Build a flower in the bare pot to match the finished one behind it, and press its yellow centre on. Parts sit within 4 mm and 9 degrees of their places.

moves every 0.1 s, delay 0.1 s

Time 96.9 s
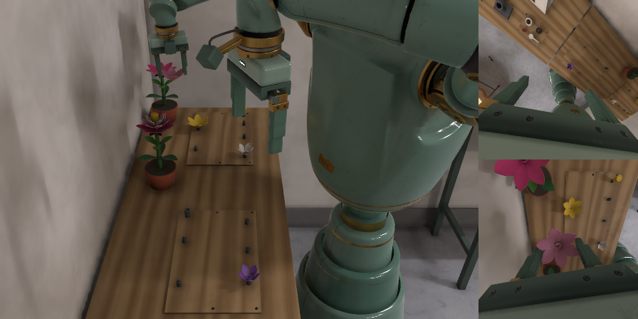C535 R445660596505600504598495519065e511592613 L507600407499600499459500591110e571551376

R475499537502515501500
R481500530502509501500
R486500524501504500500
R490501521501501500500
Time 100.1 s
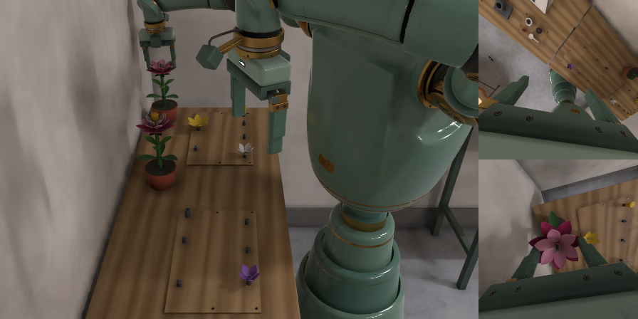C535 R434671629505600505600495501075e500602606 L507600407499600499459501591110e571551376

R501490497
R502480491
R507480478500498501500
R514486466499496500503
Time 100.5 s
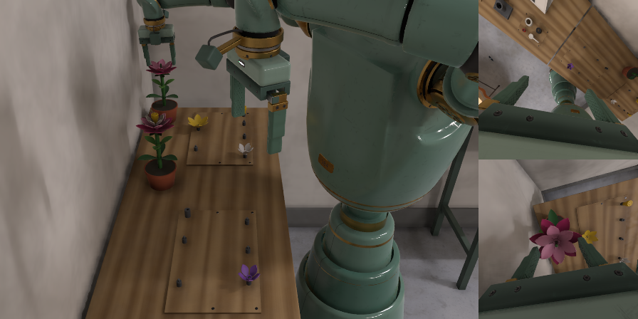C535 R434665626505600505600495501075e504598609 L507600407499600499459501591110e571551376

R527495464499492500500
R537503468499488500494e531475518
R540509472498486500500e528479514
R537514475498484500500e523486510
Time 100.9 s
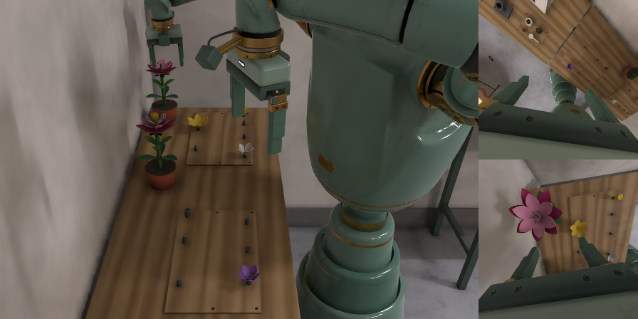C535 R446664611503600506599496515072e517588615 L507600407499600499459501591110e571551376

R536517475498483500500
R537519472498483500497
R539519471498483499500
R540519471498483499500
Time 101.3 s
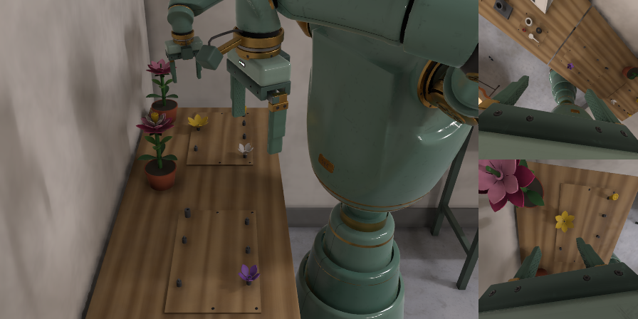C535 R462672598502600504592497540069e525583618 L507600407499600499459501591110e571551376

R539520471498483500500
R538522472498484500500
R538522472499484500500
R538522472499484500496
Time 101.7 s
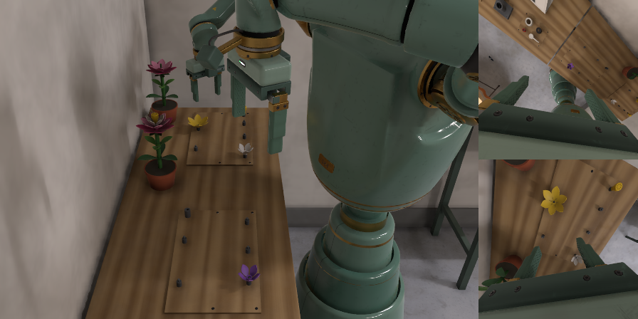C535 R479681585501600503579498561069e527581618 L507600407499600499459501591110e571551376

R539522473498484500500
R538521474498484500500
R538521474499484500500
R537521475499484500500
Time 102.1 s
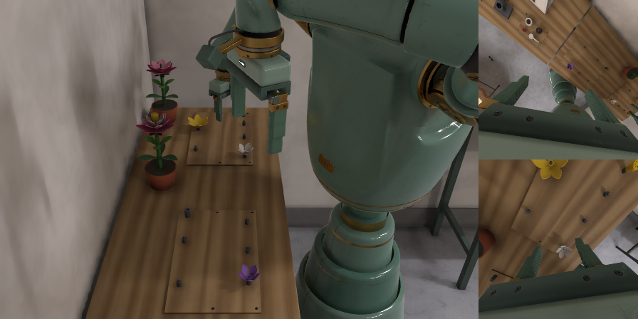C535 R495691573500600501562499579065e523584617 L507600407499600499459501591110e571551376

R530518478499487500500
R521513483499491501503
R511507491
R504502497500499500495
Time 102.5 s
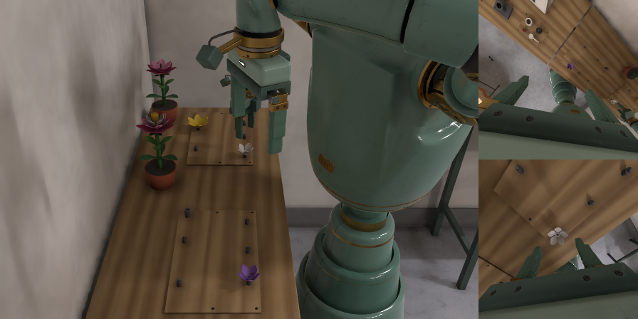C535 R507698564499600500547501588068e518591616 L507600407499600499459501591110e571551376

hold
hold
hold
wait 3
R500500501
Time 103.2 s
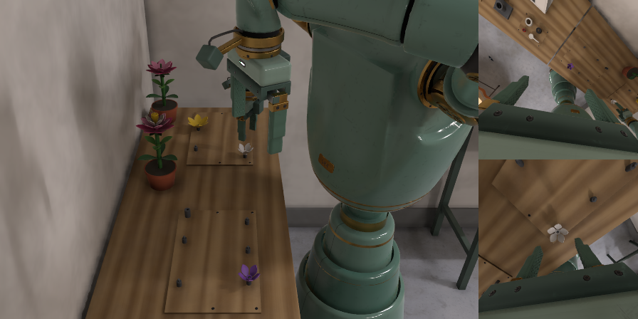C535 R507698563499600500547501588063e517591616 L507600407499600499459500591110e571551376

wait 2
R500500500
hold
R500501500
R499509501500499500500
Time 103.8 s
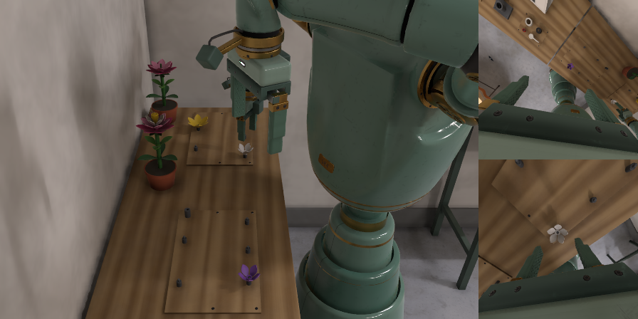C535 R507699564499600500547501588063e517591616 L507600407499600499459500591110e571551376

R499519503
R498523503
R498521502
R499517501
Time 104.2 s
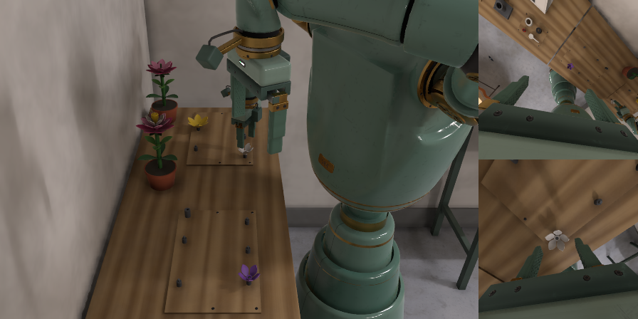C535 R506708565499600500546501589063e513597614 L507600407499600499459501591110e571551376

R501513500
R501507499
hold
hold
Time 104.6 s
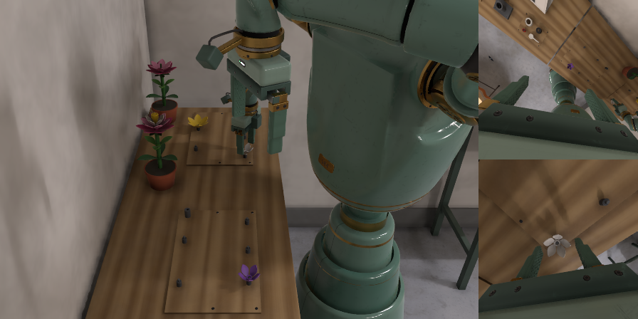C535 R506712565499600500546500589063e512600613 L507600407499600499459500591110e571551376

R500499500500500500492
hold
R500499501500500500492
hold
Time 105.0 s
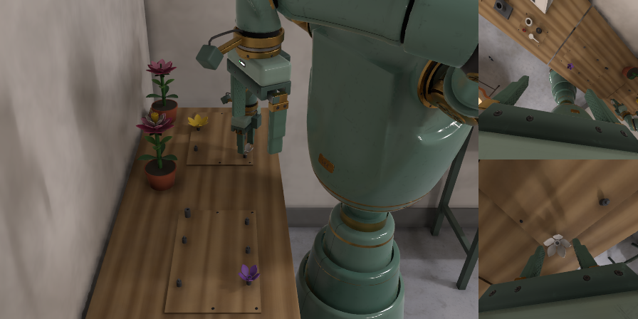C535 R506711565499600500546500589048e512599613 L507600407499600499459500591110e571551376

R501500500500500500492
hold
R500498500
R500491499
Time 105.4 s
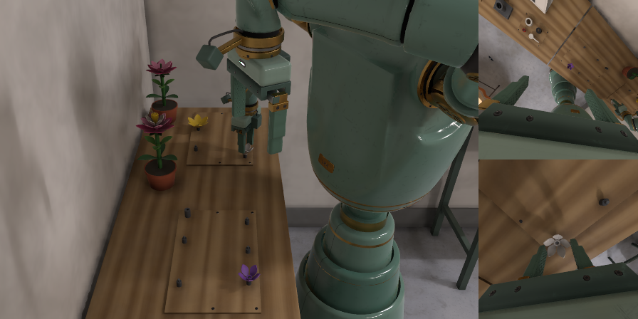C535 R506711565499600500546500589047e512599613 L507600407499600499459501591110e571551376

R500483499
R500478499
R500478499
R501486500
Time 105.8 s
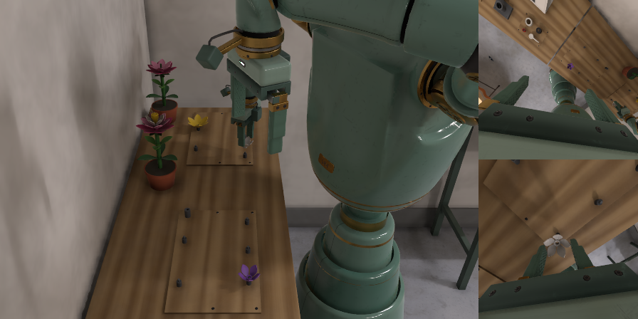C535 R506703564499600500546500589047e515593615 L507600407499600499459501591110e571551376

hold
hold
hold
R490492506500504500500
R480484512500508500500e515488506
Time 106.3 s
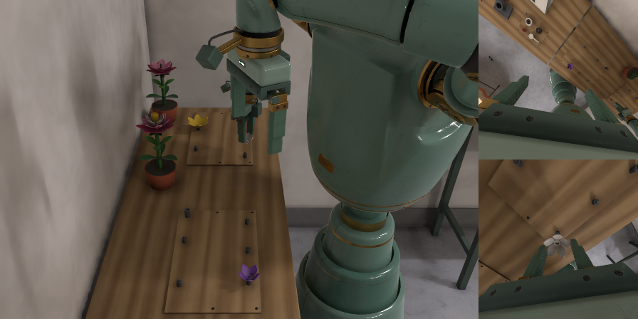C535 R506701564499600500547500588047e517591616 L507600407499600499459501591110e571551376

R473476518500512500500e519483506
R469472521500515500500
R466470523500515500500
R463470523500515500500
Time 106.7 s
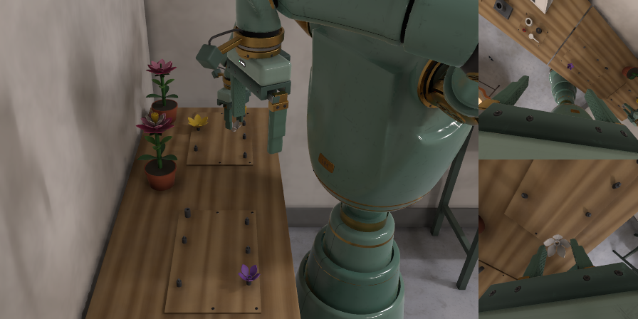C535 R493690573499600500563500578047e525583618 L507600407499600499459501591110e571551376

R463471523500516500500
R465473523500516500500
R465472524500516500500
R466471525501515500500
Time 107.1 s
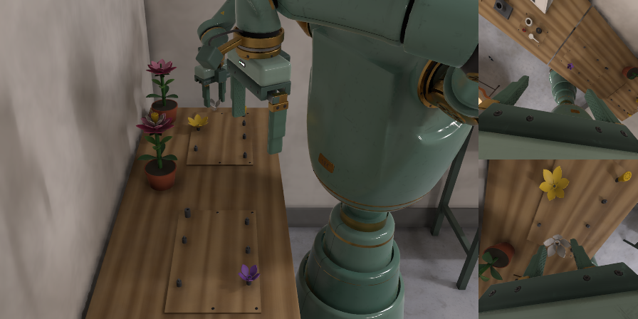C535 R477678584500600500580500560047e528580618 L507600407499600499459501591110e571551376

R466471524501515500500
R465471522500516500500e494506499
R465473523500517500500
R465475526501517500500
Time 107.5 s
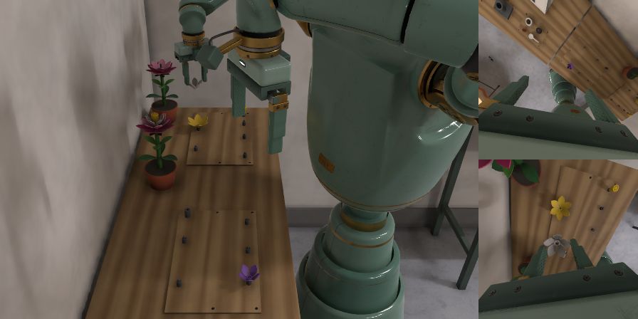C535 R462665595500600500592500540047e526582618 L507600407499600499459500591110e571551376

R464479526501516500500
R463482525501515501500
R462490525501514501500
R462498526501514500500
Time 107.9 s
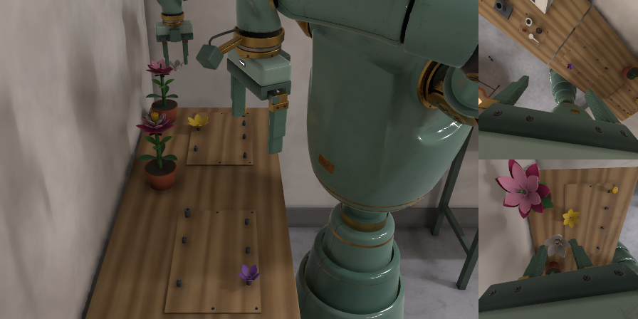C535 R446656607500600500599500516047e516587615 L507600407499600499459500591110e571551376

R470503526501512500500
R480504524501508501500
R488505523
R493505520
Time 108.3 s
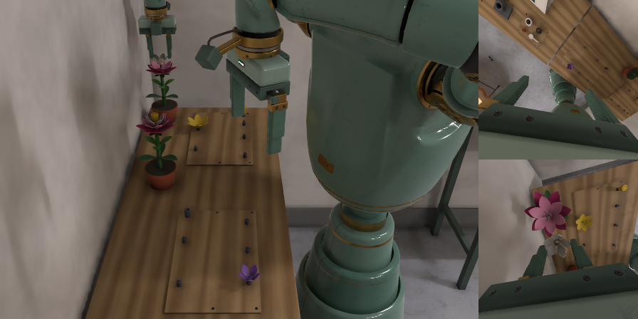C535 R435657618500600499600500501047e507595611 L507600407499600499459501591110e571551376

R497504512502500500500
hold
R500500501
hold
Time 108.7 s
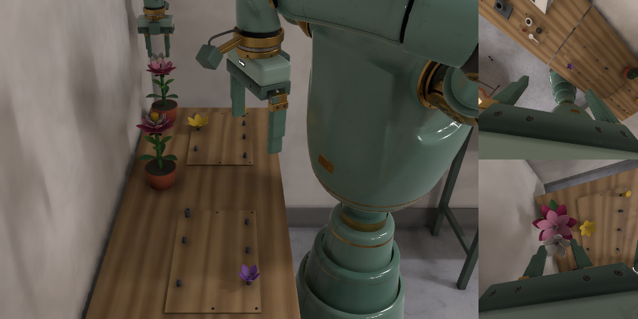C535 R433658622500600501600500501047e506596610 L507600407499600499459501591110e571551376

R501500502
R501501508
R501503514
R501504514499500501500
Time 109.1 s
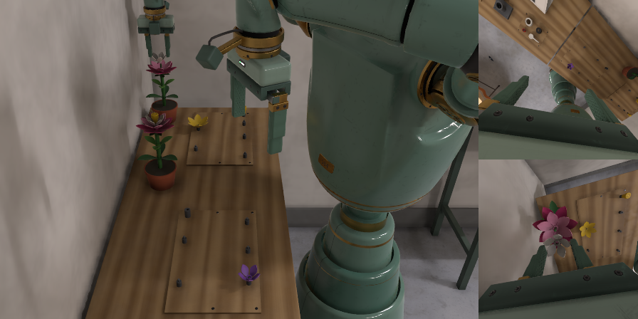C535 R434659625500600501600500501047e505597609 L507600407499600499459500591110e571551376

R501505511
R501506506
R501507502
R500507501
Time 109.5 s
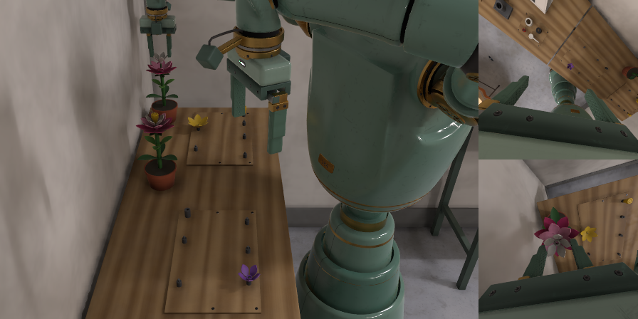C535 R434661628500600500600500501047e505598609 L507600407499600499459500591110e571551376

R499507500
hold
hold
hold
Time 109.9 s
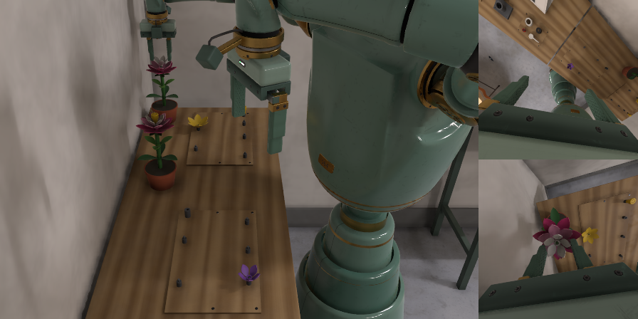C535 R434664628500600500600500501047e504598609 L507600407499600499459501591110e571551376

hold
R500500500
R500503500
R500508500
R501508500500500500515
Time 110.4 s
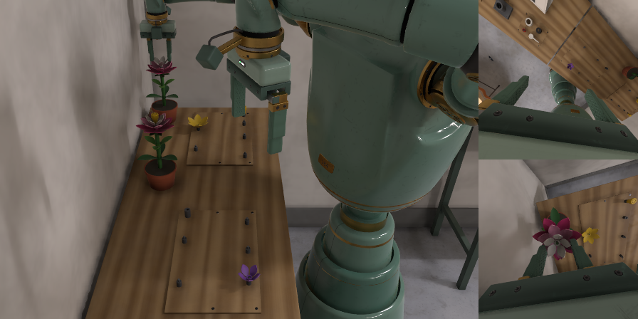C535 R434666628500600500600500501047e504599608 L507600407499600499459500591110e571551376

R501504500500500500509
hold
hold
hold
R500499501
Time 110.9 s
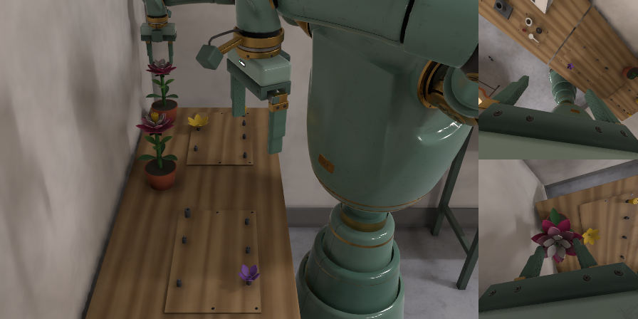C535 R434667628500600500600500501056e504599608 L507600407499600499459501591110e571551376

hold
hold
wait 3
R501499499
hold
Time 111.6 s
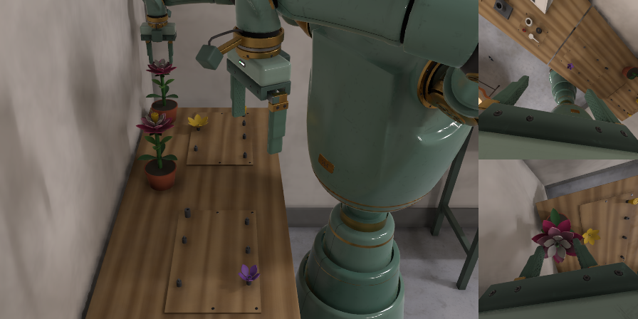C535 R434667628500600500600500501056e504599608 L507600407499600499459501591110e571551376

hold
hold
R501488496
R503477490500500500503
R514479482500498500500
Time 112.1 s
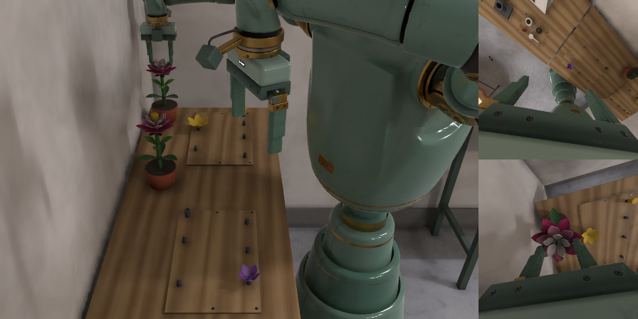C535 R434663627500600500600500501056e506597610 L507600407499600499459501591110e571551376

R527487479501495500493
R541496490500492500500e537467518
R551505503499490499497e542470516
R553515510499489499500
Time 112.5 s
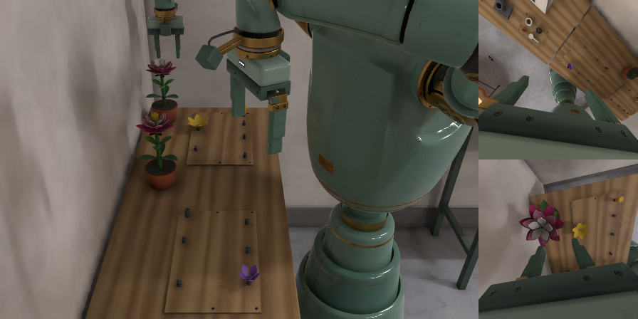C535 R447659621499600502599501510049e521584617 L507600407499600499459500591110e571551376

R552522512499488499496
R548527513499488500500
R544529512499488500500
R543531510500488499500
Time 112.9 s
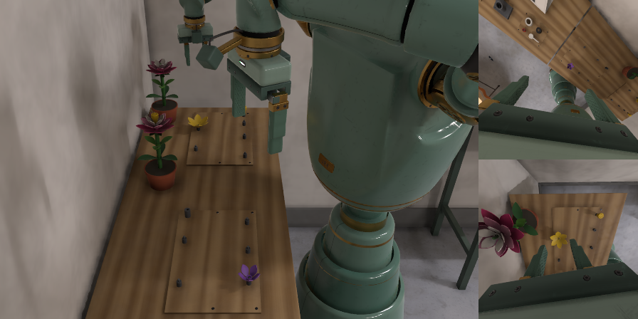C535 R469669625499600501596501528045e534577619 L507600407499600499459500591110e571551376

R543533508500489500494e519499503
R544534507500489500500e517502503
R544535506500489500500e515505503
R544535507500489500500e514507503
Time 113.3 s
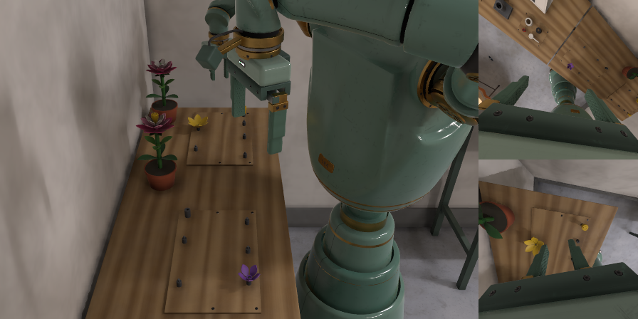C535 R488684628499600501590500544039e542578620 L507600407499600499459500591110e571551376

R542532508500490500496
R534525506500492500500
R523518504501494500500
R512510502501497499500
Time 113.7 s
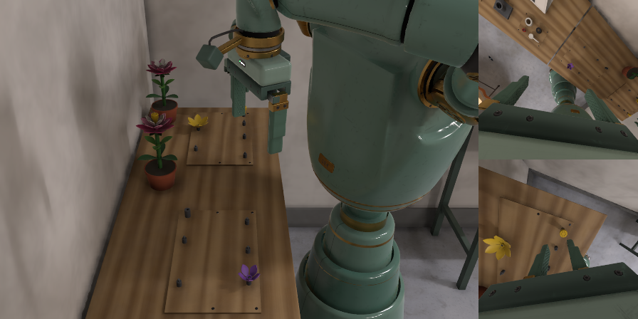C535 R505697630499600501583501556035e545581621 L507600407499600499459500591110e571551376

R504503501500499499500
hold
hold
R498509500500500501500
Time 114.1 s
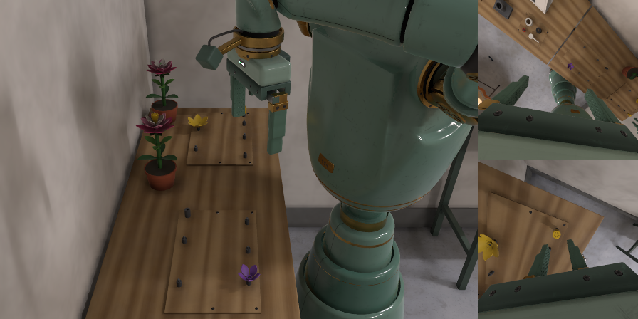C535 R506699631499600501582500558035e545581621 L507600407499600499459500591110e571551376

R496520501
R495523502
R497521501
R499517500
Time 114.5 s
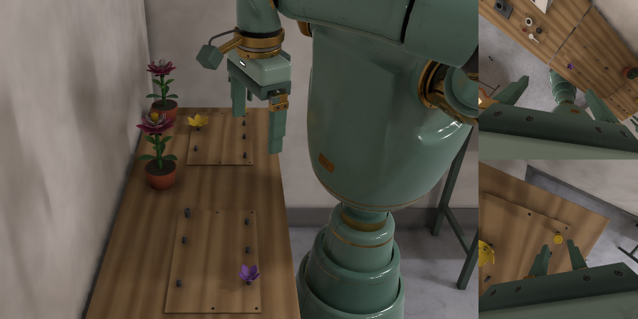C535 R505707631499600501582501558035e539588621 L507600407499600499459501591110e571551376

R500512500
R500506501
hold
R501500500
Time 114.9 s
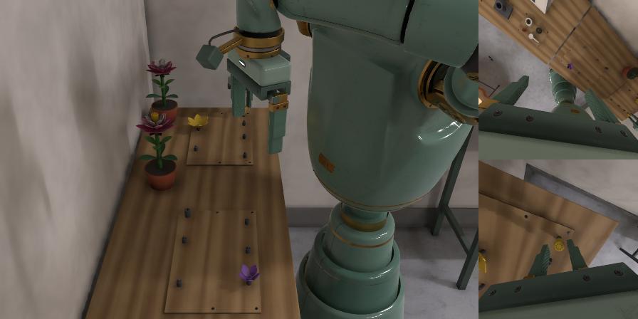C535 R505712631499600501582501558035e536590621 L507600407499600499459500591110e571551376

R501500500500500500492
hold
hold
R500499500500500500492
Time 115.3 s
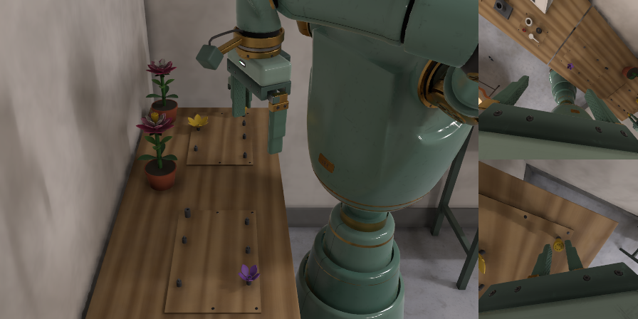C535 R505712631499600501582501558027e536590621 L507600407499600499459500591110e571551376

hold
R500500500500500500492
hold
hold
